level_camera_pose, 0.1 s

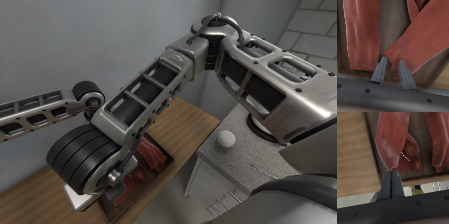R -139 344 95, -22 97 13, 70 7 71, 2. L -218 406 265, -7 100 4, -70 -2 -71, 26. Base. Head -22 45. Camera 449, 0 71 71, 100 0 0
R465586274478597513570507571002 L445601316493600504430498429026 B500500500 E500500

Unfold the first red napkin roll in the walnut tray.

R465586274478597513570507571000 L446602316494600503430498429026
